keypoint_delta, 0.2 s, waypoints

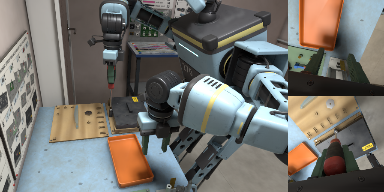R -96 357 779, 2 100 -2, 6 2 100, 29. L 71 440 479, 0 100 0, 96 0 28, 50. Base. Camera 1399, 4 48 88, 100 -9 0

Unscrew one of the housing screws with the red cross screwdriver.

R498503500514501533489499471 L500500500 B500500500
